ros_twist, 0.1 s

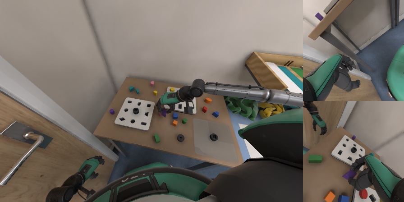R 378 -189 881, 0 0 -100, 56 83 0, 21, tips 15 30 124, 24 66 125, 6 66 125, -10 40 60, -21 40 54. L 245 238 644, 0 1 -100, -88 47 1, 40, tips 15 -19 125, 21 -74 125, 4 -74 125, -12 -75 122, -27 -77 109. Base. Camera 105 -22 1352, 60 -19 -78, -28 -96 2

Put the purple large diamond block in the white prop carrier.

right_twist: {linear: {x: 0.175, y: -0.150, z: 0.031}, angular: {x: 0.05, y: -0.02, z: -0.64}}
right_gripper: {position: 0.007}
right_thumb: {thumb_x: -0.001, thumb_y: -0.041, thumb_z: 0.020}
right_index: {index_x: -0.004, index_y: 0.021, index_z: 0.000}
right_middle: {middle_x: 0.001, middle_y: 0.021, middle_z: 0.011}
right_ring: {ring_x: 0.000, ring_y: 0.010, ring_z: -0.016}
right_little: {little_x: 0.000, little_y: 0.000, little_z: 0.000}
left_twist: {linear: {x: 0.000, y: 0.000, z: 0.000}, angular: {x: 0.00, y: 0.00, z: 0.00}}
left_gripper: {position: 0.040}
left_thumb: {thumb_x: 0.000, thumb_y: 0.000, thumb_z: 0.000}
left_index: {index_x: 0.000, index_y: 0.000, index_z: 0.000}
left_middle: {middle_x: 0.000, middle_y: 0.000, middle_z: 0.000}
left_ring: {ring_x: 0.000, ring_y: 0.000, ring_z: 0.000}
left_little: {little_x: 0.000, little_y: 0.000, little_z: 0.000}
cmd_vel: {linear: {x: 0.000, y: 0.000}, angular: {z: 0.00}}
